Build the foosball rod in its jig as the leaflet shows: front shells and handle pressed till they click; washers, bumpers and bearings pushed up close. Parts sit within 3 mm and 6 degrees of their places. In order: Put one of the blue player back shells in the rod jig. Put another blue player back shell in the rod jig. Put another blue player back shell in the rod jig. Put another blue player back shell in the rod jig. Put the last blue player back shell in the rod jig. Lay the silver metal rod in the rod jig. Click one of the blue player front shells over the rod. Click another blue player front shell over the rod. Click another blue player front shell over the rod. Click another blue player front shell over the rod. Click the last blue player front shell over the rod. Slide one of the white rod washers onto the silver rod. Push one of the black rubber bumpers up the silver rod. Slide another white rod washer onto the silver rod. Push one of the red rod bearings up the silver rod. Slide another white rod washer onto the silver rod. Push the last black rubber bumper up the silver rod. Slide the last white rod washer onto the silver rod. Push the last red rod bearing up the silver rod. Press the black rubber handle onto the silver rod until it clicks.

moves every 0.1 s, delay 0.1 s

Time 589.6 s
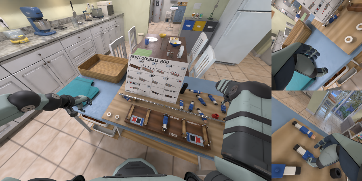C548 R663638335512597523588500452021t513516604i512563605m505537562r492534555e593560291 L427622321500600500468500405038t512486604i518435605m503435605r490435602e379556244

hold
hold
R498499499
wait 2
R500499499
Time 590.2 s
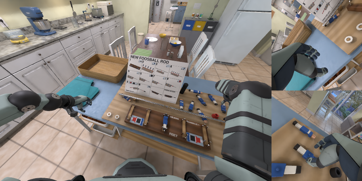C548 R663637336512597523588500452021t513516604i512563605m505537562r492534555e593559291 L427622321500600500468500405038t512486604i518435605m503435605r490435602e379556244

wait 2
R499502499
R499506498
R499510498
R499513498t500502500i500499500
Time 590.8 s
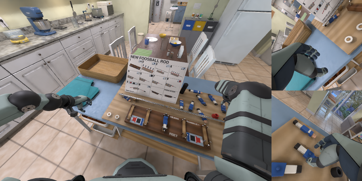C548 R663640335512597523588500452021t513516604i512563605m505537562r492534555e593561291 L427622321500600500468500405038t512486604i518435605m503435605r490435602e379556244

R499511498t500505500i500496500
R500507499t500508500i500492500
R500503499t500507500i501490500
R500501499t500504499i501497499
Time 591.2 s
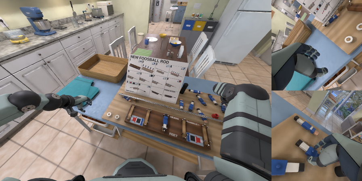C548 R663644335512597523588500452012t513522605i513557605m506537562r492534555e593563292 L427622321500600500468500405038t512486604i518435605m503435605r490435602e379556244

Rt500509498i501492498m500500498r500500498
Rt501515496i502488496m500500497
Rt501515496i501487496r500500497
Ri502486496m500500497
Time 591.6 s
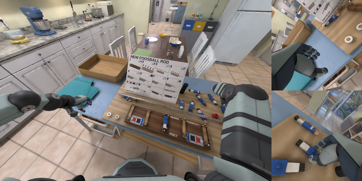C548 R663644336512597523588500452009t513524604i513556605m506537560r492534553e593564292 L427622321500600500468500405038t512486604i518435605m503435605r490435602e379556244

Rm500500497r500500498
Rr500500498
R499498498m500500497r500500498
R499494498
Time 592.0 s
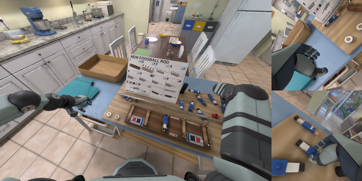C548 R662644335512597523588500452009t513524604i513555605m506537556r492534551e593563292 L427622321500600500468500405038t512486604i518435605m503435605r490435602e379556244

R495488499500497500500t502514496m500500498r500500498
R486484499500492500500m500500498r500500498
R471484497499484500500
R455486495499475500500
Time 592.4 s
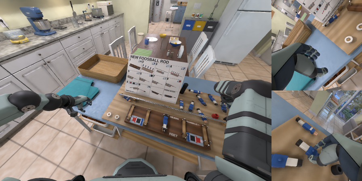C548 R658639335511597524591500459009t513524604i513555605m506537554r492534549e592557290 L427622321500600500468500405038t512486604i518435605m503435605r490435602e379556244

R442489495500467500500m500501499r500501499
R434492494500462501500
R429494493499459501500
R428495493498459501500
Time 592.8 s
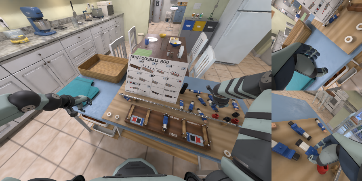C548 R630635333497597525599500515010t513524604i513555605m506538553r492535548e588534279 L427622321500600500468500405038t512486604i518435605m503435605r490435602e379556245

R428495494499459501500r500501499
R428495494499459501500
R429495494499459500500
R429495495499458500500
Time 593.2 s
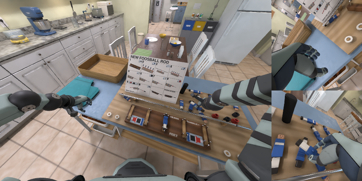C548 R599633331485597517573500568010t513524604i513555605m506538553r492536547e585525272 L427622321500600500468500405038t512486604i518435605m503435605r490435602e379556245

R428495495499458501500
R427495495499458501500
R427494495500458500500
R426494495500458500500
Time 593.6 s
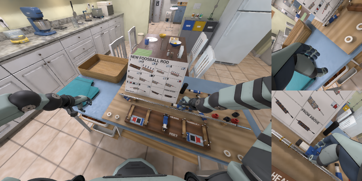C548 R568630329479598505521500598010t513524604i513555605m506538553r492536547e584523269 L427622321500600500468500405038t512486604i518435605m503435605r490435602e379556245

R427495495499458500500
R427495495499458501500
R427495495500458501500
R427495494500458500500
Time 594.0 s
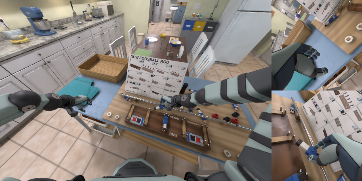C548 R537628327481598492461500592010t513524604i513555605m506538553r492536547e577524275 L427622321500600500468500405038t512486604i518435605m503435605r490435602e379556245

R427494494500459500500
R426494494500459501500
R432496495500462501500
R444500495500468501500
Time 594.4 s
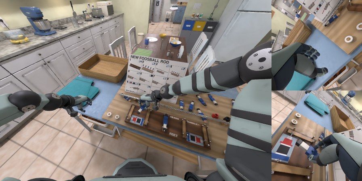C548 R507627324490598483416501555010t513524604i513555605m506538553r492536547e563528284 L427622321500600500468500405038t512486604i518435605m503435605r490435602e379556245

R458503496501476501500
R476504497501486501500
R490503498500494501500
hold
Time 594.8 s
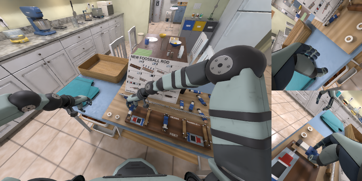C548 R494628323494598481405500532010t513524604i513555605m506538553r492536547e555533289 L427622321500600500468500405038t512486604i518435605m503435605r490435602e380556244

hold
R501500499
hold
hold
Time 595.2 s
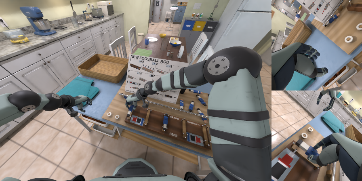C548 R494628323493598481405500532010t513524604i513555605m506538553r492536547e555533289 L427622321500600500468500405038t512486604i518435605m503435605r490435602e379556244

hold
R503499499
hold
hold
R501500499t502515495i501487496
